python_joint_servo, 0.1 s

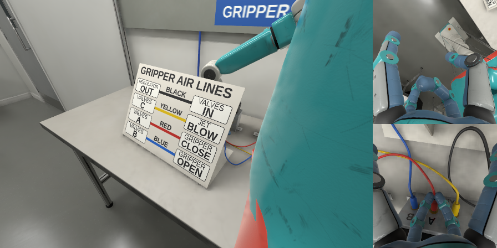R joints 16 73 -49 80 76 -68 52, 293 -582 49, -20 -7 -98, 72 -69 -10, 89, tips 0 -95 109, 95 0 109, 0 8 123, -9 0 124. L joints 112 32 -58 74 -69 114 -16, 416 48 599, 0 0 -100, 0 -100 0, 50, tips 0 32 123, 73 0 123, 0 -32 123, 17 0 79. Torso joints 663. Base. Head -57 35. Camera 123 -72 414, 44 -69 -58, -84 -54 0
right.servo_j([0.281, 1.281, -0.852, 1.397, 1.318, -1.180, 0.906])
right.gripper.move(0.089)
right.move_thumb(0.000, -0.095, 0.109)
right.move_index(0.095, 0.000, 0.109)
right.move_middle(0.000, 0.008, 0.123)
right.move_ring(-0.009, 0.000, 0.124)
left.servo_j([1.953, 0.555, -1.016, 1.295, -1.211, 1.986, -0.275])
left.gripper.move(0.050)
left.move_thumb(0.000, 0.032, 0.123)
left.move_index(0.073, 0.000, 0.123)
left.move_middle(0.000, -0.032, 0.123)
left.move_ring(0.017, 0.000, 0.079)
torso.move(0.663)
base.move(0.000, 0.000, 0.000)
head.move(-0.999, 0.618)

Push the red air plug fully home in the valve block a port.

right.servo_j([0.280, 1.283, -0.850, 1.365, 1.320, -1.176, 0.881])
right.gripper.move(0.074)
right.move_thumb(0.000, -0.095, 0.108)
right.move_index(0.095, 0.000, 0.110)
right.move_middle(0.000, -0.001, 0.119)
right.move_ring(0.004, 0.000, 0.118)
left.servo_j([1.956, 0.547, -1.018, 1.287, -1.212, 1.987, -0.276])
left.gripper.move(0.049)
left.move_middle(0.000, -0.031, 0.123)
